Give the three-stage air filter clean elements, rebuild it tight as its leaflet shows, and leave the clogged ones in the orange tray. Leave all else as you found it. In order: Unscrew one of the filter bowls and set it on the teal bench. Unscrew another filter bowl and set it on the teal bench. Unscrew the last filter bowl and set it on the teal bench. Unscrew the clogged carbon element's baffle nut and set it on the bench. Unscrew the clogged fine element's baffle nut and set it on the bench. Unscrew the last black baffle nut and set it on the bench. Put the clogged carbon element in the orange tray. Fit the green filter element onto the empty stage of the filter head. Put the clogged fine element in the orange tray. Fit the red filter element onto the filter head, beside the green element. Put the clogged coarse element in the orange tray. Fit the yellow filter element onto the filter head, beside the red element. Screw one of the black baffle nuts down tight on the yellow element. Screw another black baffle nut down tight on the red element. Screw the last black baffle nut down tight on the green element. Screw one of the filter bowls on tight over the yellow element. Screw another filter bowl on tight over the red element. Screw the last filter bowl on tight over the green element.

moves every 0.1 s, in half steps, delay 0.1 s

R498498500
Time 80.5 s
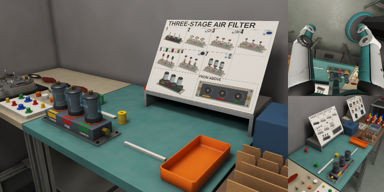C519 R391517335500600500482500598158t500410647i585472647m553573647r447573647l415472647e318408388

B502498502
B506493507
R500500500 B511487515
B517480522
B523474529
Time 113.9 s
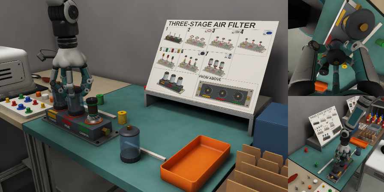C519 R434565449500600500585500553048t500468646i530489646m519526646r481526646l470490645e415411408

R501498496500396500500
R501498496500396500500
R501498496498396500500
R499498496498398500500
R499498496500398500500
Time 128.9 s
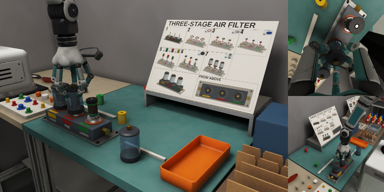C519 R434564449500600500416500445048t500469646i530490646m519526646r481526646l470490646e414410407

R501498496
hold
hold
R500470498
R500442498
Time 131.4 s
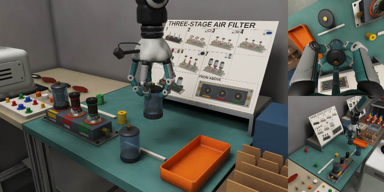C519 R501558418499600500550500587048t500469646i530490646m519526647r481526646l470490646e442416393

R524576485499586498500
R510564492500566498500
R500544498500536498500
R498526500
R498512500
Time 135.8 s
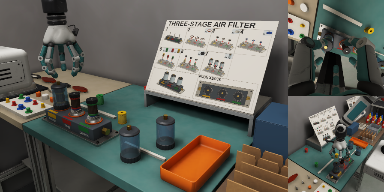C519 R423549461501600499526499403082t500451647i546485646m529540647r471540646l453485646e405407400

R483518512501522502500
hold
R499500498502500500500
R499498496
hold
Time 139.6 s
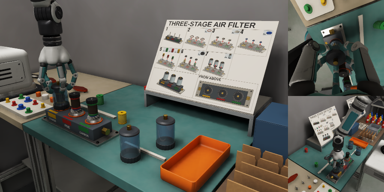C519 R417565464500600500596500473048t500468646i530490645m519525645r481526645l469490646e407413416

R501496496500398500500
R501496496500398500500
R501496496500396500500i482505492l521505491
R501496496502396500500
R501496496502398500500
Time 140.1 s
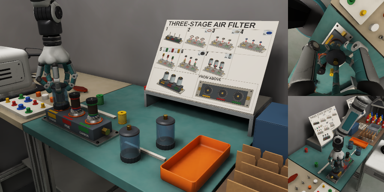C519 R417565464500600500576500565048t500468646i530490645m519525645r481526645l469490646e407413416

R501496496500398500500
R503496497500396498500m488485492r510483492
R503496497500396500500
R501496496500396500500
R502496499500396500500
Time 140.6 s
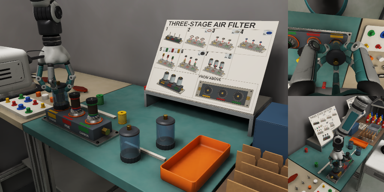C519 R417565464500600499489500599048t500468646i530491646m519526646r481526645l469490646e407413416

R502496499500398500500
R502496499502398500500
R502496499502396500500i481504491r511483491
R500496498500396500500
R500496498500396500500
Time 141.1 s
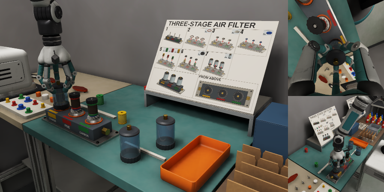C519 R417565464500600500411500546048t500468646i530491645m519526646r481526646l469490646e407413415

R500496498500398500500
R500496498500398500500
R500496498500396500500
R500496498502396500500
R500496498502396500500
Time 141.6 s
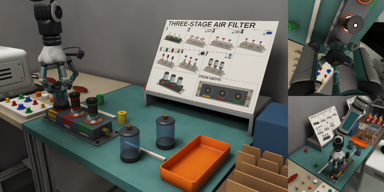C519 R417565464500600500413500451048t500468646i530490645m519526646r481526645l469490646e407413415

R500496498500404500500
R500496498500440500500
hold
R500496498500498500500
hold
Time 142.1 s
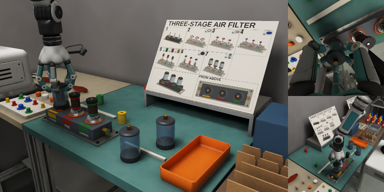C519 R417565464500600500452500412048t500468646i530490645m519526646r481526646l469490646e407413415

Rt500511495i486502494m491488494r508487494l516504493
R500496498500502500500t500504498i495501498m497496498r503495498l506501498
R500496498500504500500t500499500i501500500m500501500r499500500l499500500
R500496498500506500500
R500498498500506500500t500499500m500501500r499500500
R499498498500506500500i501500500r499500500l500499500
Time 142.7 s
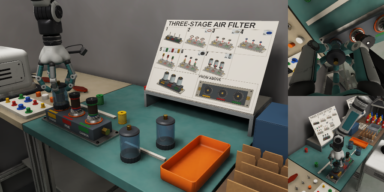C519 R417565464500600500449500414052t500466646i532490646m520527646r480528646l467490646e407413415

R499498498500514500500t500497500i502499500m501502500r498502500l498498500
R501498496500548500500t500498500i502499500
R501498496500584500500r499501500l498499500
R501498496500600500500t500499500i501500500m501501500
R500498498500602500500t500499500i502500500m501502500r499501500l499500500
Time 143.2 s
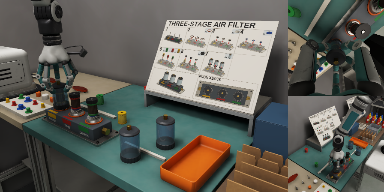C519 R417565464500600500416500445057t500464646i534489646m521529646r479530646l465488646e407413415

R500498498500602500500t500498500
R499498496500602500500l499500500
R499498496500604500500m501501500
R500498498500604500500i501499500
R500500498500602500500
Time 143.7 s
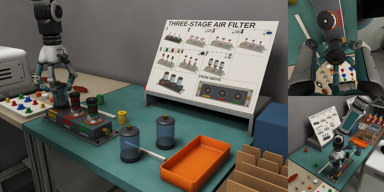C519 R417564464500600500408500539060t500462646i536489646m522531646r478531646l464488646e407413415

R501500496500602500500
R501498496500602500500
R500498498500602500500
R500498498500604500500
R500498498500604500500
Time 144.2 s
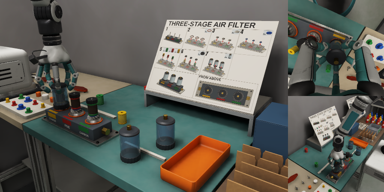C519 R417565464500600500481500598061t500462646i536488646m523531646r478531646l464488646e407413415

R500498498500602500500
R501498496500602500500
R501498496500602500500
R500498498502602500500
R500498498502602500500
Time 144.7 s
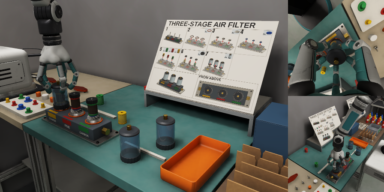C519 R417565464500600500571500571061t500462646i536488646m523531646r478531646l464488646e407413415

R499498496500590500500
R499498496500552500500
hold
hold
R500498498500496500500
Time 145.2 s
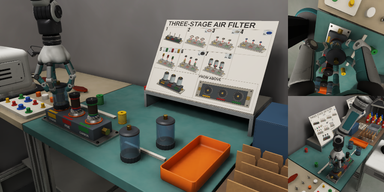C519 R417564464500600500597500526061t500462646i536488646m523531646r478531646l464488646e407413415

R500498498500492500500t500503500i497501500m498497500r502498500l503501500
R500500498500490500500t500506500i494502500m496494500r504495500l504501500
R500500498500488500500t500509501i492503501m496495501r502497501
R500498498500478500500t500504500i497501500m497497500r502497500l504501500
R501498496500462500500t500498500i502500500m501500500r503496500l504501500
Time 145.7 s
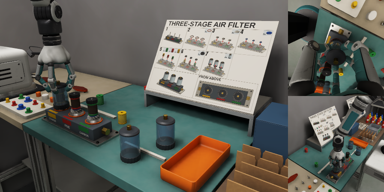C519 R417565464500600500594500535051t500467647i532490647m519527647r480528647l467489646e407413415

R501498496500434500500t500503499i498500499m499498499r501499499l501500500
R501498496500410500500t500510497i488503496m494490496r506493497l507503497
R500498498500398500500t500516494i480506492m488483492r511486492l516506493
R500498498500396500500t500518492i475507488m485479488r514481489l521508489
R500498498500396500500i476507489l521507490
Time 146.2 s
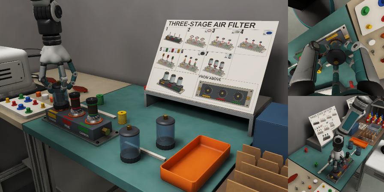C519 R417565464500600500545500589048t500468647i531491646m518527646r481526646l470490646e407413415

R500498498500396500500m487479489
R500498498500396500500l520507491
R500498498500398500500m488479489r515482490
R500498498500398500500
R500498498500396500500
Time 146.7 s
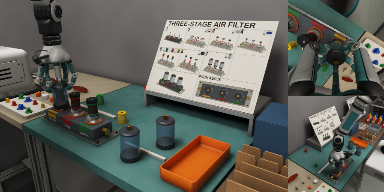C519 R417565464500600500451500587048t500468646i531491646m518527646r481525646l470489646e407413415

R501498496500396500500
R501498496502396500500
R500498498500396500500
R500498498500396500500
R501498496500396500500l519508491
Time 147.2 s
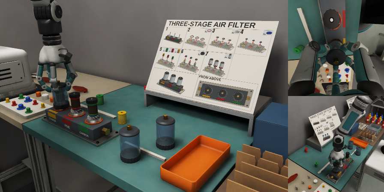C519 R417564464500600500400500507048t500468646i531491646m518527646r481525646l470490646e407413415

R501498496500396500500
R501498496500396500500
R501498496500396500500
R501498496500406500500
R501498496500444500500
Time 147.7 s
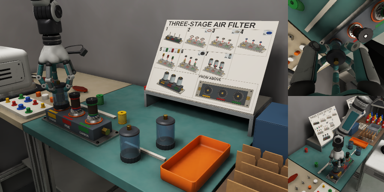C519 R417564464500600500439500421048t500468646i531491646m518527646r481525646l470490646e407413415

hold
hold
Ri478506490m489480489r514484490l518508491
R501498496500502500500t500508497i489503496m494490496r507492496l509504497
R501498496500504500500t500499500i499500500m500500501r500499500l501500500
R501498496500506500500i501500500m500501500r499500500l499500500
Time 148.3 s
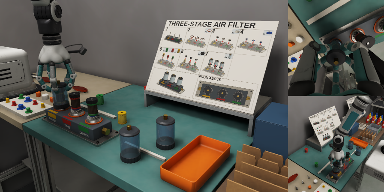C519 R417564464500600500451500413049t500468646i531491646m518527647r480526646l469490646e407413415

R500498498500506500500
R500500498500508500500t500500499i501500499m500500499r500500499l500500499
R500500498502514500500t500499500m501501500r500501500l499499500
R500498498502548500500t500496500i504499500m503503500r498503500l496498500
R501498496500584500500t500495500m503504500r497503500
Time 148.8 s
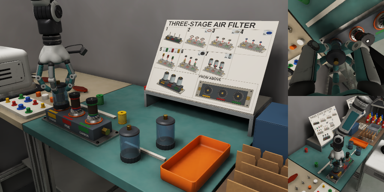C519 R417564464500600500441500419053t500466646i533490646m519529647r479528646l467489646e407413415

R501498496500600500500t500497500m501502500r498502500l498499500
R500498498500602500500i501499500m501501500
R500498498500604500500m501500500r500501500
R500498498500604500500l499500500
R500498498500602500500
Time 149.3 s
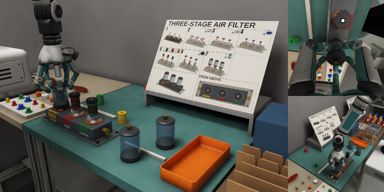C519 R417564464500600500400500501060t500462646i536489646m522532647r477530646l464488646e407413415

R500498498500602500500l499500501
R499500498500602500500
R499500498500602500500
R501498496500602500500
R501498496500604500500
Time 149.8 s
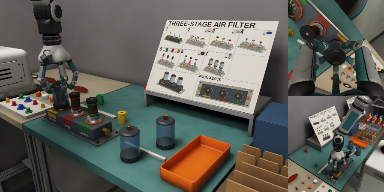C519 R417564464500600500445500583061t500462646i536489646m522532647r477531646l463488647e407413415

R500498498502604500500
R500498498502602500500
R501498496500602500500
R501498496500602500500
R500498498500602500500
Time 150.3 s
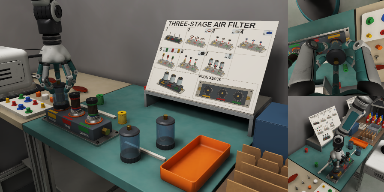C519 R417564464500600500539500592061t500462646i536489646m522532647r477531646l463488647e407413415

R500498498500604500500
R500498498500604500500
R500498498502590500500
R501498496502550500500
hold
